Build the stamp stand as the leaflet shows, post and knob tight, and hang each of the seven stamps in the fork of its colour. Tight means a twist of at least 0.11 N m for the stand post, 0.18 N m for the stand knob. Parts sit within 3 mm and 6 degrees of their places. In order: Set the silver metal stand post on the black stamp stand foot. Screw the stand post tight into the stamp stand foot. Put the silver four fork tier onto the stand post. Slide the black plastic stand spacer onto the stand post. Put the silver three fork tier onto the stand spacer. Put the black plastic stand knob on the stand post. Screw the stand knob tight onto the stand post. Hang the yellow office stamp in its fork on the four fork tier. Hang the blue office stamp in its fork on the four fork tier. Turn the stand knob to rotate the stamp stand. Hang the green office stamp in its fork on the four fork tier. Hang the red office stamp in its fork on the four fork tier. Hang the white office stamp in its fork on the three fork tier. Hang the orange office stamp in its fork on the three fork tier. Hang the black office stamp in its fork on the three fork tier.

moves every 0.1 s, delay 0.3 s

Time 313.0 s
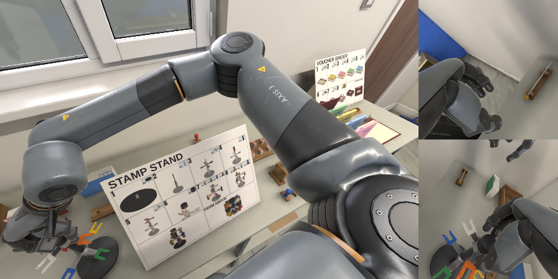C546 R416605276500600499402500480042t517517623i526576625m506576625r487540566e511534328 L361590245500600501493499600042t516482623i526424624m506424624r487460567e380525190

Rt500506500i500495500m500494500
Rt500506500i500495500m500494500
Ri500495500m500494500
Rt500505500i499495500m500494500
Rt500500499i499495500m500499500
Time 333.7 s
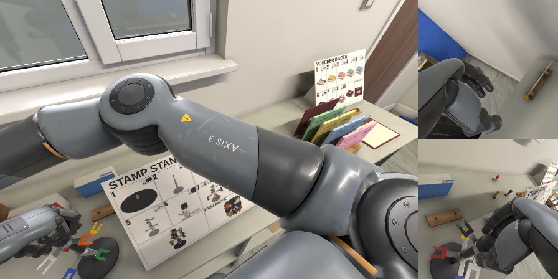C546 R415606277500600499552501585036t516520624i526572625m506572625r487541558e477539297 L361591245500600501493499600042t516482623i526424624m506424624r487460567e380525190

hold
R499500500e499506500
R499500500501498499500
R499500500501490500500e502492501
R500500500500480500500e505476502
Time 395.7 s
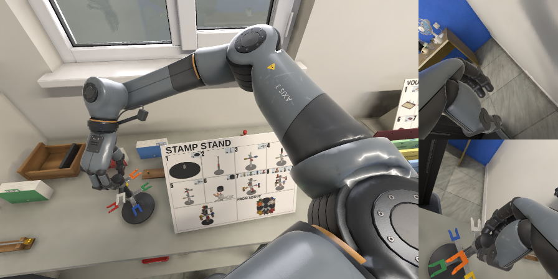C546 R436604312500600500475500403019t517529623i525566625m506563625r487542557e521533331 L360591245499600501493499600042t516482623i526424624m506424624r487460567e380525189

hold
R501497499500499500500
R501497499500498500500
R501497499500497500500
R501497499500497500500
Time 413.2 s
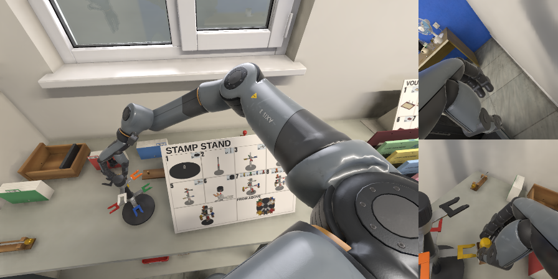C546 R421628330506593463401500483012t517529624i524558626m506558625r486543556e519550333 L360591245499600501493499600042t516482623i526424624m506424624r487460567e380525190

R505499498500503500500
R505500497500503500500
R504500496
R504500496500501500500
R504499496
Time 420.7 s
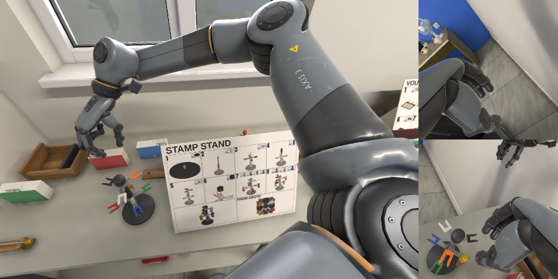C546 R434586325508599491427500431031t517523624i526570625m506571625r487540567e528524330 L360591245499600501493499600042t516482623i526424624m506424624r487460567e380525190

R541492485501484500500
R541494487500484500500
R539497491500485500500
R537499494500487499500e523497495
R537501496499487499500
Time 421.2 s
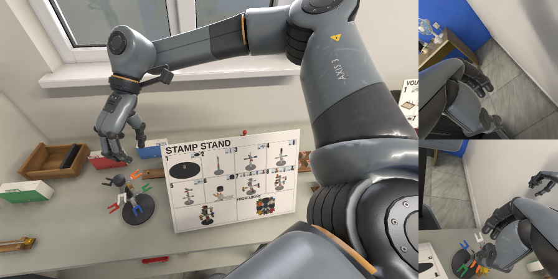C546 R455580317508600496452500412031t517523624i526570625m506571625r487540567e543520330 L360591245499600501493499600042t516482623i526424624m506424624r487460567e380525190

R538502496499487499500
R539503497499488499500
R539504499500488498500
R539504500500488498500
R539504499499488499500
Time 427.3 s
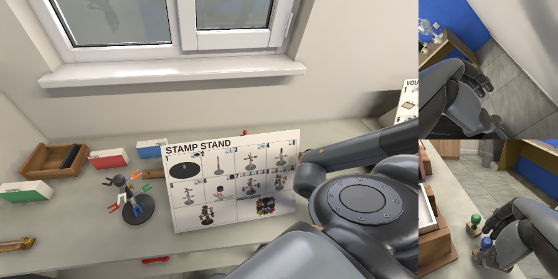C546 R599644305527592527571499430031t517523624i526571625m506570625r487540567e606529289 L360591245499600501493499600042t516482623i526424624m506424624r487460567e380525190

Rt500504500i499493500m500495500
Rt500504500i499493499m500495500
Rt500499500i500498499m500495500
Rt500503499i500496499m500499499
Rt501508498i500495499m500498499r500500499
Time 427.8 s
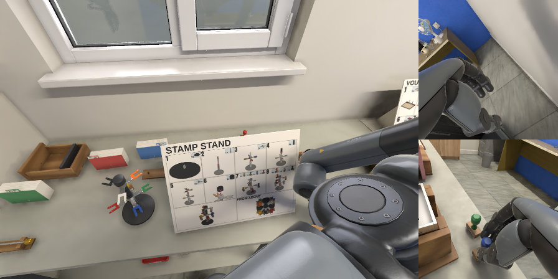C546 R599644305527592527571500430015t517529624i525560626m506562625r487540567e606529289 L360591245499600501493499600042t516482623i526424624m506424624r487460567e380525190

Rt501512497i500494498m500498498r500500497
Rt501509498
Ri500495498r500500497
Rr500500497
hold
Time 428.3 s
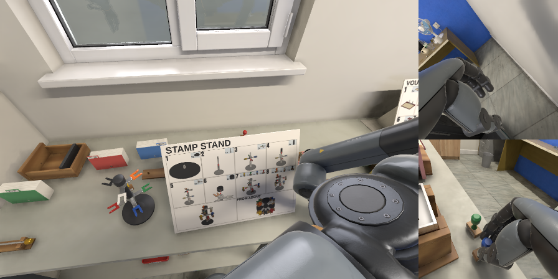C546 R599645305527592527571500430012t516530624i524558625m506560625r487540565e605529289 L360591245499600501493499600042t516482623i526424624m506424624r487460567e380525190

Rt502509498r500500497
Rm500497499r500500497
hold
Rr500501498
Rr500501498
Rt501509498m500496499
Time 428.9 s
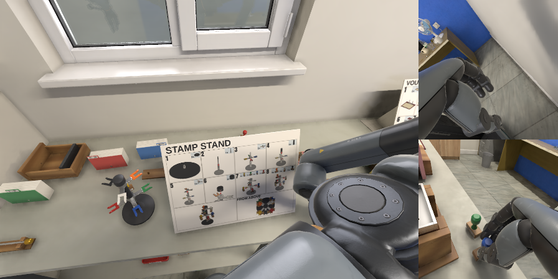C546 R599644305527592527571500430012t517530624i524558625m506560624r487540560e606529289 L360591245499600501493499600042t516482623i526424624m506424624r487460567e380525190

Rt501510497i500494498r500501499
hold
R500499500m500496498r500501499
R500494500
R500488500
R500481500t502511497e504492477
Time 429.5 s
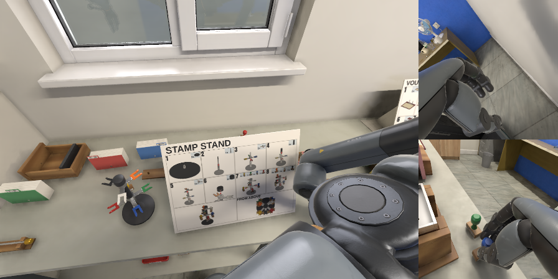C546 R599644305527592527571500430012t516530623i524558625m506560625r487542557e606529289 L360591245499600501493499600042t516482623i526424624m506424624r487460567e380525190

R500475500
R498468503499500501500
R496463508498501502500
R493463512497501503500
R491465515497501503500e501498480
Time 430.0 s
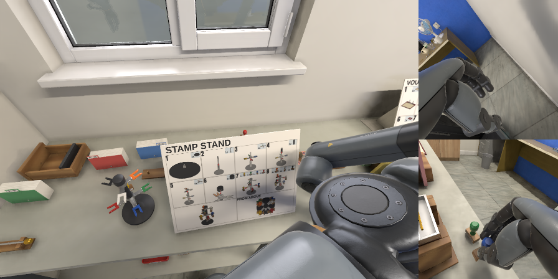C546 R598636305527593527571500430012t517531623i524558625m506560624r486543556e607525279 L360591245499600501493499600042t516482623i526424624m506424624r487460567e380525190

R487469514497502502500
R482471512497503503500
R476473509497504503500
R470474508498504503500
R465476507498504503500e502510519
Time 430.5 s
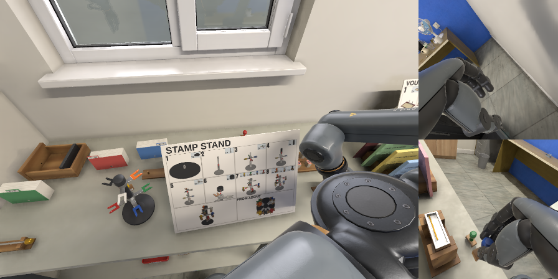C546 R594617311523595521570500428012t517531623i524558625m506560624r486543556e607521266 L360591245499600501493499600042t516482623i526424624m506424624r487460567e380525190

R463479506497504503500
R462482505497503503500
R463486504497503503500
R463488503498502502500
R464489503498502502500
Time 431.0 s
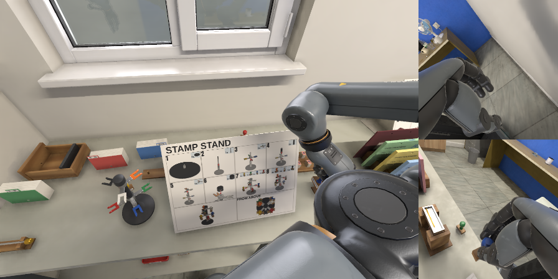C546 R577603315518597515564500423012t517531623i524558625m506560624r486543556e608525273 L360591245499600501493499600042t516482623i526424624m506424624r487460567e380525190

R463490502498502503500
R462491502498501503500
R462492501498501503500
R461493501498502503500
R461494500498502503500
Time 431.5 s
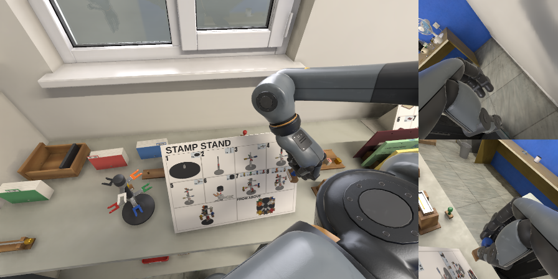C546 R557596316515598510561499421012t517531623i524558625m506560624r486543556e604527291 L360591245499600501493499600042t516482623i526424624m506424624r487460567e380525190

R461494499
R460495498499501503500
R460497496498502503500e473503527
R461498495498502503500
R462498494499500503500
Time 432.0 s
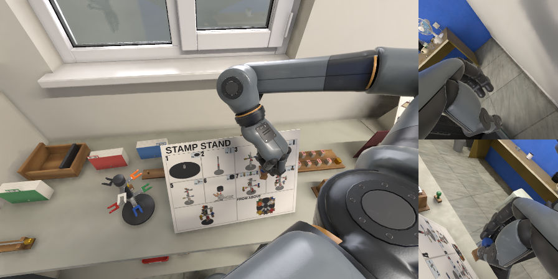C546 R535592316511599507559499419012t517531623i524558625m506560624r486543556e593531310 L360591245499600501493499600042t516482623i526424624m506424624r487460567e380525190

R462499491499495502500
R461500489500489501500
R459500489501486500500e452502522
R457500488501485500500
R457501487501484500500t501510497e445496513
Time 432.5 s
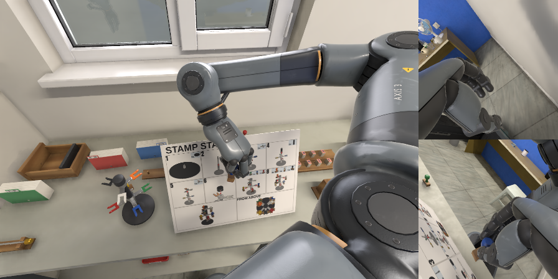C546 R513591313507600504560499420012t517531623i524558625m506560624r486543556e576533325 L360591245499600501493499600042t516482623i526424624m506424624r487460567e380525190

R458501488501484500500e445489506
R461501489501484501500e449484500
R465501489500484501500e453481494
R471502490501484500500e459481491
R476502491502484500500e465483489
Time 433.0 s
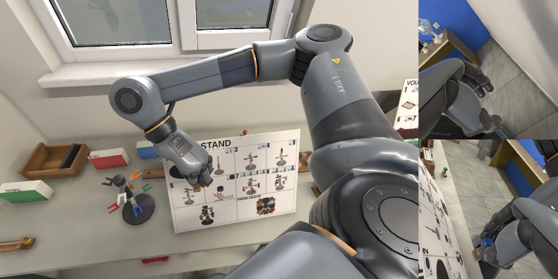C546 R490591307506600507580499440012t517531623i524558625m506560624r486543556e546532333 L360591245499600501493499600042t516482623i526424624m506424624r487460567e380525189

R480502492502484501500e470484488
R483503492503483501500
R485504491503483501500e476488488
R486505491503483501500e477485485
R488506491503483500500
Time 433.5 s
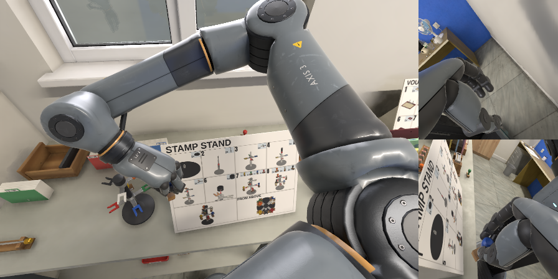C546 R474592302504599511595500467012t517531623i524558625m506560624r486543556e524522329 L360590245499600501493499600042t516482623i526424624m506424624r487460567e380525190

R489507490503483500500
R489507491503482501500
R490508491503482501500
R491508491503483501500
R492509491503483501500
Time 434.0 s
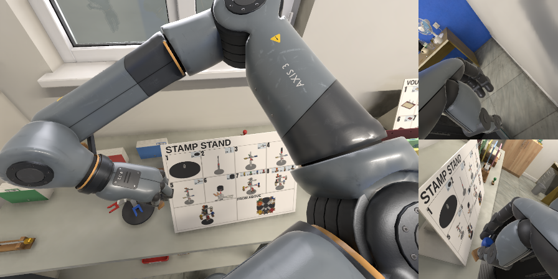C546 R466595297499599517600501500012t517531623i524558625m506560624r486543556e511518322 L360590245499600501493499600042t516482623i526424624m506424624r487460567e380525190

R493509493503483500500
R493509495503483500500
R494509496503483501500e490496491
R495510497503483501500
R495510498502483502500
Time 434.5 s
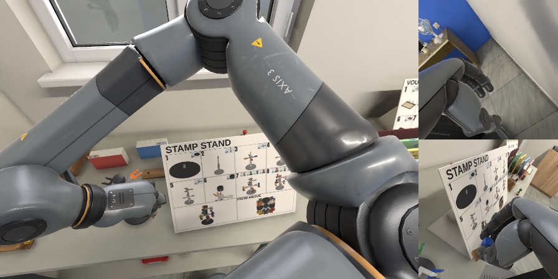C546 R461600293492597521594501533012t517531623i524558625m506560624r486543556e503518317 L360590245499600501493499600042t516482623i526424624m506424624r487460567e380525190

R496511498502483502500
R497511499502482502500
R497512499501482502500
R497513500501483502500
R497515500502483502500
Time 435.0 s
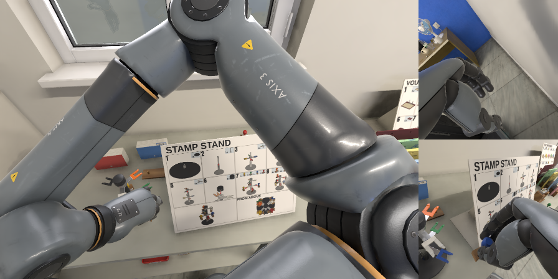C546 R457606292482596522578500562012t517531623i524558625m506560624r486543556e499517314 L360591245499600501493499600042t516482623i526424624m506424624r487460567e380525190

R497516500502483503500
R498515500502484503500
R499508500501490501500
R500502499
hold
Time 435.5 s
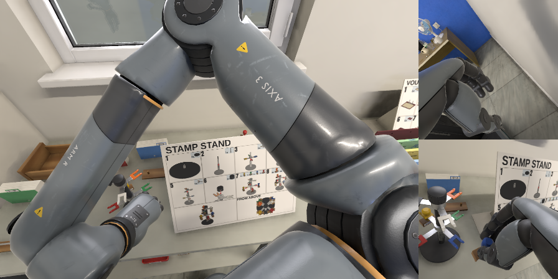C546 R455614291472594517553501585011t517531623i524558625m506560624r486543556e498517313 L360591245499600501493499600042t516482623i526424624m506424624r487460567e380525190

hold
R497508501501493501500
R495517503501486502500
R493521507501485502500
R492519511501487502500
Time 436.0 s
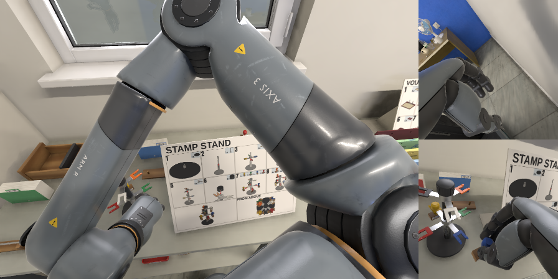C546 R454616291469594515544500590011t517531623i524558625m506560624r486543556e497517313 L360591245499600501493499600042t516482623i526424624m506424624r487460567e380525190

R493516511500490502500
R495511508500493501500
R498505504
hold
R500500500
